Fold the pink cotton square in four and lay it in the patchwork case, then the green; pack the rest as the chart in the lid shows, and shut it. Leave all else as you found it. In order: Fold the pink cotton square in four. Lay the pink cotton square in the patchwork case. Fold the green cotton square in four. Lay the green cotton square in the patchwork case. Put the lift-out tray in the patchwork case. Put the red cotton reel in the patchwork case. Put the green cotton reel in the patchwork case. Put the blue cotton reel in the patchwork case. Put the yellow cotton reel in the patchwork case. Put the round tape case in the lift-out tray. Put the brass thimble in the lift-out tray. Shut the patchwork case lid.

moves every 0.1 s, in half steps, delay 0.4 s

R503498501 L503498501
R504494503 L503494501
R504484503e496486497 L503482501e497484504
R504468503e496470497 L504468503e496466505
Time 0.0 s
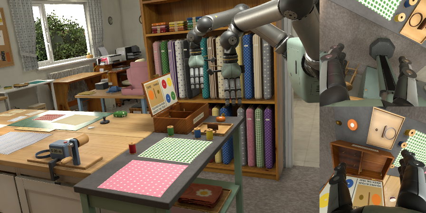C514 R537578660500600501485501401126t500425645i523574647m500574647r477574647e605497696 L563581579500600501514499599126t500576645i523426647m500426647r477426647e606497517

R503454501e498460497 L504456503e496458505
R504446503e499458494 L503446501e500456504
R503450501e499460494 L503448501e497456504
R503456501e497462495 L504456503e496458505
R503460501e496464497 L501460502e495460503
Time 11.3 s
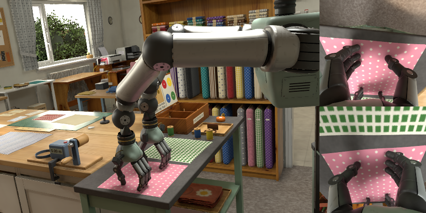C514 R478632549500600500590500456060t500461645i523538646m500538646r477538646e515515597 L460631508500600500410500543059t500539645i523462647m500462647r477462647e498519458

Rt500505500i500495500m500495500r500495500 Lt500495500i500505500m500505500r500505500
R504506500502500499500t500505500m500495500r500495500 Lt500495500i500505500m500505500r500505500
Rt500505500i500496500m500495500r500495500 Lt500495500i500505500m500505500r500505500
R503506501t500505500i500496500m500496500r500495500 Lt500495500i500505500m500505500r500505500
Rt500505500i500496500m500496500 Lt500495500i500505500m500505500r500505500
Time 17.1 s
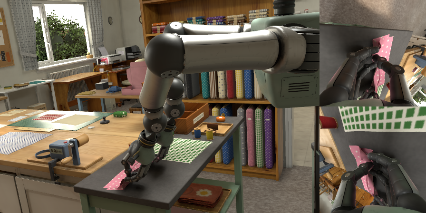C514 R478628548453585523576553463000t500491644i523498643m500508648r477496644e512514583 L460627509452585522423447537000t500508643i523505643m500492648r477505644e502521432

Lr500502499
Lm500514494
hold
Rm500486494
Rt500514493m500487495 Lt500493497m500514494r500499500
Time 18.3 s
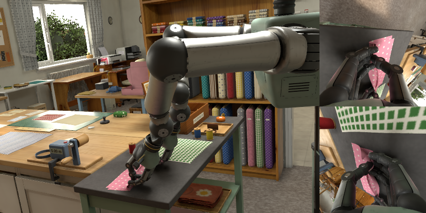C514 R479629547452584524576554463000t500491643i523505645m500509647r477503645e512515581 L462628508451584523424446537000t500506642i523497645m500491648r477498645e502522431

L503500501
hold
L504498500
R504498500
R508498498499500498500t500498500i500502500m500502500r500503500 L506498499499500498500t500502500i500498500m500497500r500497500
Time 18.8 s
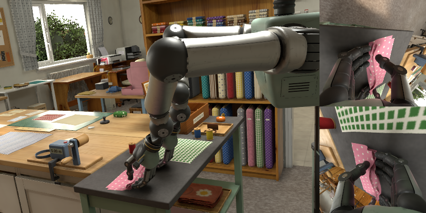C514 R479629547452584524576554463012t500484645i523514647m500514646r477514647e512515581 L462628508451584523424446537012t500515645i523486646m500486647r477486646e502522431

R515498494494500490500t500494500i500506500m500506500r500506500 L514498497494500490500t500506500i500494500m500494500r500494500
R520494491488504479500t500491500i500509500m500509500r500509500 L520492491489500476500t500509500i500491500m500491500r500491500
R524482489480510468500t500489500i500511500m500511500r500511500 L519478485481502462500t500511500i500489500m500489500r500489500
R516466489474518462500t500488500i500511500m500511500r500512500 L511460478474502450500t500512500i500489500m500489500r500489500
R498446492471530461500t500488500i500512500m500512500r500512500e517476559 L488434475472500445500t500512500i500488500m500488500r500489500e492446564
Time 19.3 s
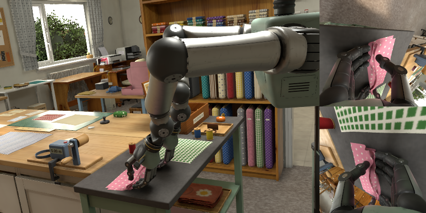C514 R480629546454586522578551463016t500482645i523516647m500516646r477516647e512515582 L463628507454586522422449537016t500517645i523484646m500484647r477484646e502522431

R480438497472542463500t500488500i500512500m500512500r500511500e515482547 L466414468473498448500t500512500i500488500m500488500r500488500e495444574
R472448495476548470500t500491500i500509500m500509500r500509500e508496527 L450404455483498466500t500510500i500491500e503448546
R470468492481552478500r500505500 L442408441492500486500
R471482484490558490500 L438414429
R471494482498562497500 L443424431
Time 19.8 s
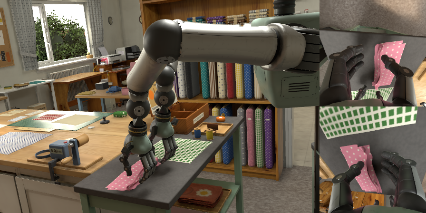C514 R482619543489599507576513437049t500466645i523533647m500533647r477533647e516509597 L463615500495600502410495544048t500533645i523467647m500467647r477468647e501509443

R469504481500564500500 L454440446m500499500
R465508483500564500500 L470460466
R463510484500564500500 L484480484
R465510483500562500500e489522460
R467510482501564502500 L503498501
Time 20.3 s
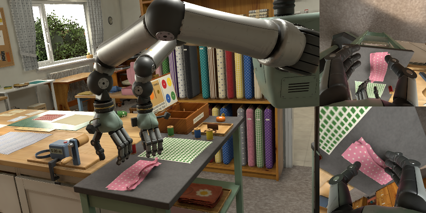C514 R474615539500600500532500405059t500461645i523538647m500538647r477537647e514514595 L448594484502600500410502544059t500539645i523462647m500463647r477463646e504499442

R470510483501560502500
R476514486500550500500
R481516490500536500500 L503498501
R491518496501520502500
R499516498
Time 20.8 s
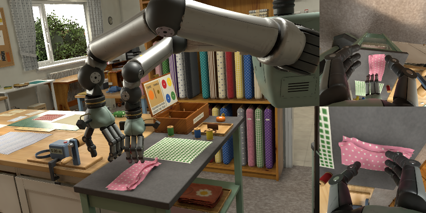C514 R464618534500600500472500404059t500461645i523538647m500538647r477537647e512521585 L445592482502600499410502544060t500540645i523462647m500462647r477463646e504498442

hold
hold
hold
hold
hold
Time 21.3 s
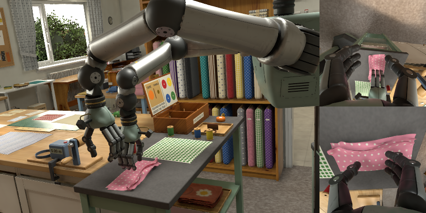C514 R461623532500600500456500410059t500461645i523538647m500538647r477537647e511526581 L445592482501600499410502544060t500540645i523462647m500462647r477463646e504498442

hold
R502498503 L504498503
hold
R504498503
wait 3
R505508502497496499500
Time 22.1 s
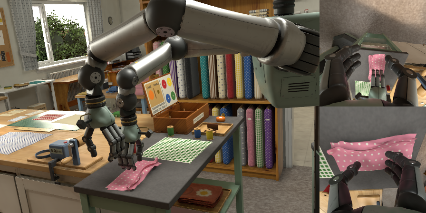C514 R461622533499600500456500410059t500461645i523538647m500538647r477537647e511525581 L445592482501600499410502544060t500540645i523462647m500462647r477463646e504498442

R506520503497494499500
R507528505498492501500
R509530504498492501500
R508530502497494499500
R505528502
R503520501
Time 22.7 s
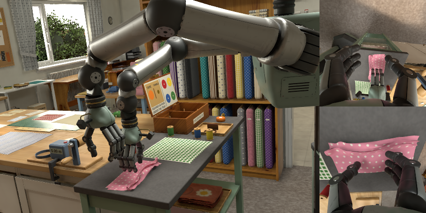C514 R461626533500600499460499409059t500461645i523538647m500538647r477537647e511528582 L445592482501600499410502544060t500540645i523462647m500462647r477463646e504498442

R503512501
Rt500499500
R503510501500500500500r500501500 L501500502
R503508501
R504506503500500500500
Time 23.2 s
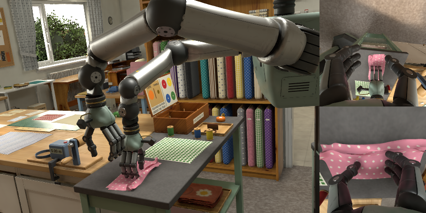C514 R462631533500600499462499408059t500461645i523538647m500538647r477537647e511531582 L446591482501600499410502544060t500540645i523462647m500462647r477463646e504498442

hold
hold
Ri500501500r500502500
Ri500499500r500501500
Rt500504500i500496500m500496500r500496500
Rt500505500i500495500m500495500
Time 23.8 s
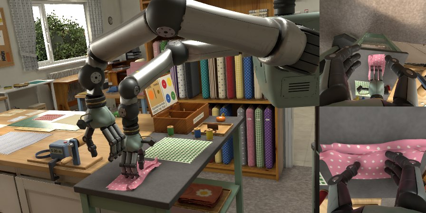C514 R462632533500600499462499408059t500460645i523537647m500537646r477537646e511531581 L446591482501600499410502544060t500540645i523462647m500462647r477463646e504498443

Ri500495500r500495500
Rt500505500i500495500m500495500r500495500
Rt500505500i500495500m500495500
Rt500505500i500495500r500496500
Rt500505500i500495500m500495500r500496500
Rt500505500i500495500r500496500
Rt500505500i500495500m500495500r500496500
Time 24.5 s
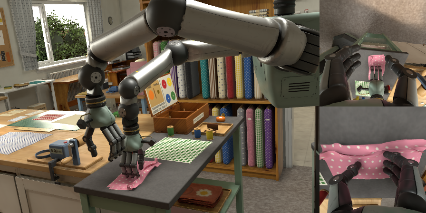C514 R462632533500600499462499408051t500464645i523532647m500532646r477532646e511531581 L446591482501600499410502544060t500540645i523462647m500462647r477463646e504498442

Rt500505500i500495500m500496500r500496500
Ri500495500m500496500r500496500
Rt500505500i500495500m500496500r500496500
R503508501500500500500i500495500m500496500r500496500
Rt500505500i500495500m500496500r500496500
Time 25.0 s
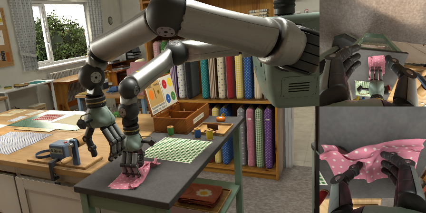C514 R462631533500600499462499408041t500468645i523525646m500526646r477527646e511531581 L446591482501600499410502544060t500540645i523462647m500462647r477463646e504498442

R505506502i500495500m500496500
R505506502500500500500t500505500i500495500m500496500r500496500
Ri500496500m500496500
Rt500504500i500496500m500496500r500496500
Rt500504500i500496500m500496500
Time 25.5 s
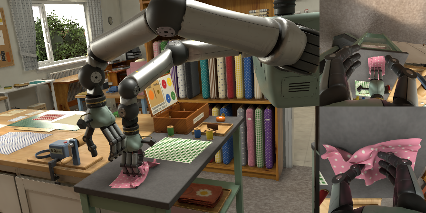C514 R462631533500600500462500408032t500471645i523519646m500521646r477522646e511531581 L446591482501600499410502544060t500540645i523462647m500462647r477463646e504498443

Rt500504500i500496500r500497500
Rt500504501i500496501m500496501r500497501
Rt500504501i500496501r500497501
R503508501t500504500i500495500m500496500r500496500
R504508503502500499500t500505500i500494500m500495500r500495500
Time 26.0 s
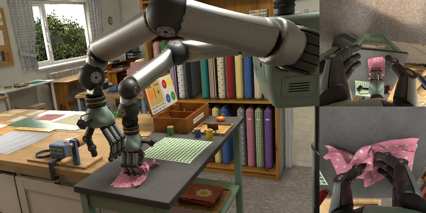C514 R462632533500600500462500408022t500476645i523513646m500515646r477517646e511531581 L446591482501600499410502544060t500540645i523462647m500462647r477463646e504498442

Rt500506500i500494500m500495500r500495500
Ri500495500m500495500r500496500
R504506503t500505500i500495500m500495500r500496500
Rt500505500i500496500m500495500r500496500
Rt500505500m500495500r500496500
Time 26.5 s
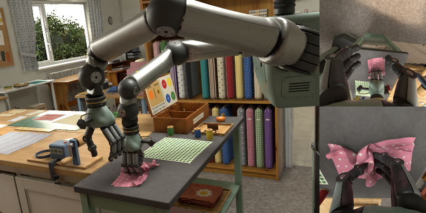C514 R462631533501600501462501408011t500481645i523506647m500509646r477512646e511531580 L446591482501600499410502544060t500540645i523462647m500462647r477463646e504498442

Rt500501500m500495500r500496500
Rm500495500r500496501
Rm500499500r500495501
Rr500495500
Rt500506498i500497499m500497499r500499499
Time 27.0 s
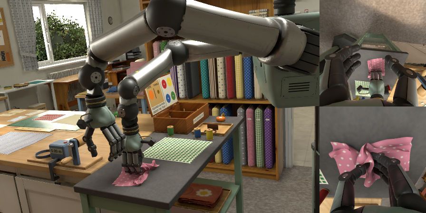C514 R462631533501600501462501408002t500484645i523501647m500504647r477506646e511531580 L446591482501600499410502544060t500540645i523462647m500462647r477463646e504498443

Rt500511496i500495498m500494498r500498498
Rt500515494i500493497m500492497r500496497
hold
hold
Rr500499499
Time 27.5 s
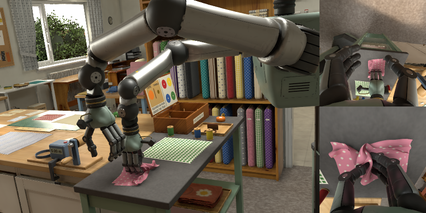C514 R462631533500600501462501407001t500485645i523499646m500503647r477501646e511531580 L445591482501600499410502544060t500540645i523462647m500462647r477463646e504498442

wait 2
R503476501
R503448501
R503414501e501440506
R504388503m500489495r500499500e505410502
R503376505e511398496
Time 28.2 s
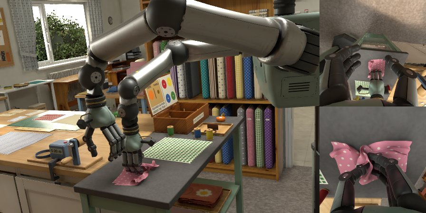C514 R462630533501600501462501408001t500486645i523495645m500504648r477499644e511530580 L445592482501600499410502544060t500540645i523462647m500462647r477463646e504498442

R503376514e517402497
R500400550499494498500e520426523
R496424587499486498500e523446549
R494444613499484498500
R496456624500484500500
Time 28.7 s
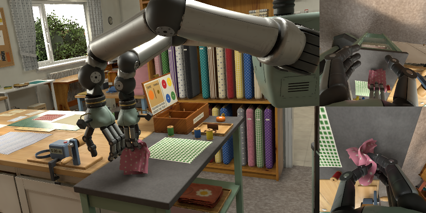C514 R462601534500600501462501408000t500489644i523494644m500506649r477498644e514506583 L446591482501600499410502544060t500540645i523462647m500462647r477463646e504498442

R496460624500482500500
R497462621500482500500
R496464612500484500500e526480543
R497468600500486500500e523480529
R499474576500490500500
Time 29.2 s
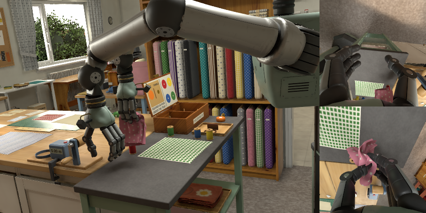C514 R459585563500600500476500403000t500489644i523494644m500507649r477498644e522495601 L445592482502600499410502544060t500540645i523462647m500462647r477463646e504498442

R500482550500494500500
R501492522502496499500
hold
hold
hold
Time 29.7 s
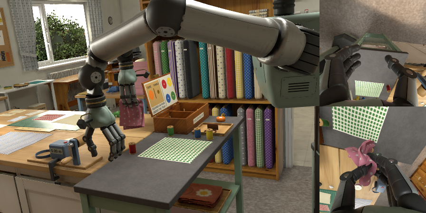C514 R458578587500600499487499401000t500489643i523494644m500507649r477498644e528490611 L445591482501600499410502544060t500540645i523462647m500462647r477463646e504498442

hold
R503498501
hold
B500498497
B499491487
B497481471
B495471455
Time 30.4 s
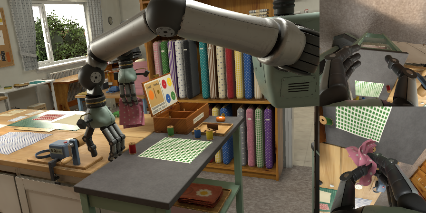C514 R458577588501600500488500401000t500489643i523494644m500507649r477498644e528490611 L445591482501600499410502544060t500540645i523462647m500462647r477463646e504498442

B494463443
B493457435
B492456434
B492459438
B494467448
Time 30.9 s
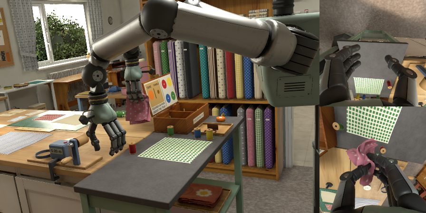C514 R468577612501600501478501403000t500490643i523494644m500507649r477498644e545490632 L445592507502600500415502553060t500540645i523462647m500462647r477463646e499498468

B496475459
B498485476
hold
hold
hold
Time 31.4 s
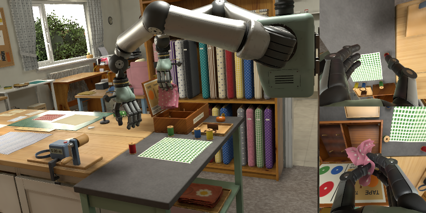C514 R503577664501600499456500410000t500490643i523494644m500507649r477498644e578490662 L457591567501600498429502571060t500540645i523462647m500462647r477463646e499498511

hold
hold
hold
hold
hold
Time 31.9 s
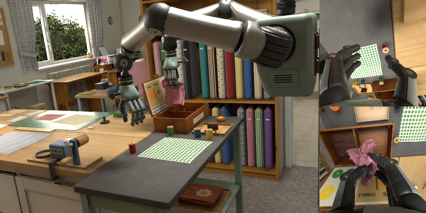C514 R506577667501600500454501411000t500490643i523494644m500507649r477498644e580490664 L457592571501600499431502572060t500540645i523462647m500462647r477463646e499498514

hold
hold
hold
hold
R516504521502500499500
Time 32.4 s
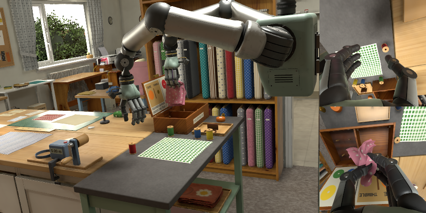C514 R506577668501600500454500411000t500490643i523494644m500507649r477498644e580490664 L458591573501600499431502572060t500540645i523462647m500462647r477463646e499498515

R530512545504500500500
R541518564506498499500
R546524575506498499500
R545532573507498496500
R538542564509500495500
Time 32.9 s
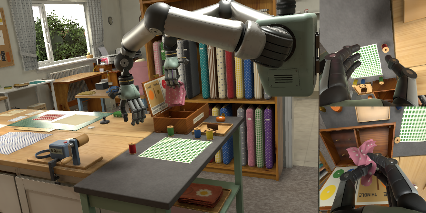C514 R508578671502600501454501411000t500490643i523494644m500507649r477498644e582490666 L458592572501600499431502572060t500540645i523462647m500462647r477463646e499498515

R520552532511500496500
R503558501511500496500e472522491
R487552468510500494500e455522477
R477544446510500494500e448526469
R473542439510500497500e447528467
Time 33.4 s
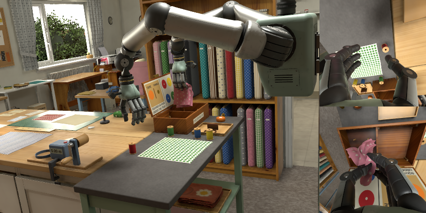C514 R518588690504600508455509411000t500490643i523494644m500507649r477498644e587495672 L458591573501600499431502572060t500540645i523462647m500462647r477463646e499498515

R474542441506500499500e449528467
R476542445503500498500
R476546449
R477550451497500502500
R479552454494500506500e479554496
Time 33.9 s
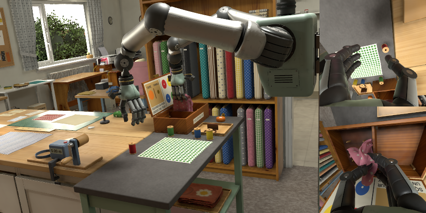C514 R513602679508598517456519412000t500490643i523494644m500507649r477498644e575501665 L458592572501600499431502572060t500540645i523462647m500462647r477463646e499498515

R483548461487500510500e490554508
R487544468481500511500
R489534472481500511500
R494528476483500510500
R497514486490500506500
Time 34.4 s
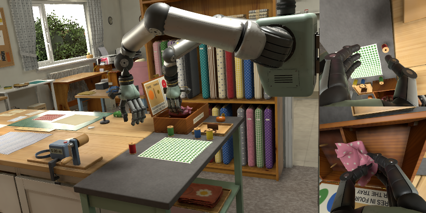C514 R506616666507599514456516412000t500490643i523494644m500507649r477498644e569512662 L458592572501600499431502572060t500540645i523462647m500462647r477463646e499498514

R502504495
hold
hold
R502498499498500501500t500509496
R502498499497500502500t500506498i500504501m500492496r500503501
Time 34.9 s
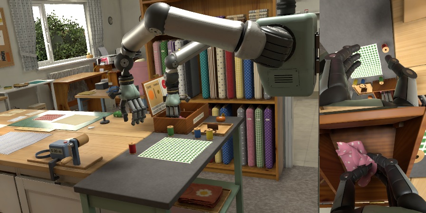C514 R503624660500600500455500411000t500490643i523494644m500507649r477498644e571517666 L458591572501600499431502572060t500540645i523462647m500462647r477463646e499498514

R503498501497500502500t500499500i500513502m500501497r500510502
R502498499497500502500t500495501i500518502m500507498r500515502
R502498499497500502500t500494502i500516502m500507499
R502496499493500504500t500498502i500506501m500503500r500504501
R502496495483500510500t500497501i500504501m500503500r500504501
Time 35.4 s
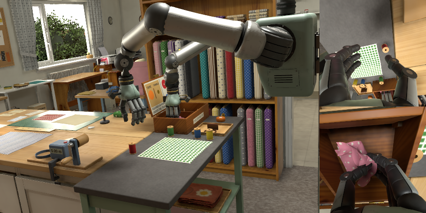C514 R503624660500600499455499411000t500490643i523496645m500507649r477500645e572518667 L458591572501600499431502572060t500540645i523462647m500462647r477463646e499498514

R500498491470500517500t500495500i500506500m500505499r500506500
R498500488457500522500m500505500r500506500
R497494486450500526500
R496472489462500521500
R499448494479500512500i500501500m500501500r500501500
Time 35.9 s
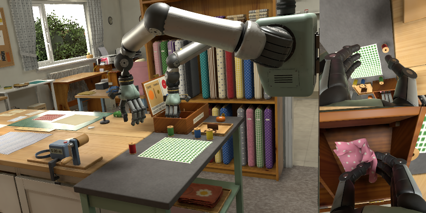C514 R503623659494599488455487411011t500485645i523512647m500513647r477513647e578520673 L458592572501600499431502572060t500540645i523462647m500462647r477463646e499498514

R505426504509500495500t500495500i500504500m500505500r500504500
R512418518536500482500t500492500i500508500m500508500r500508500e467418470
R518426529548500475500t500490500i500510500m500509500r500509500
R520440532547500474500t500493500i500507500m500507500
R517456530538500479500
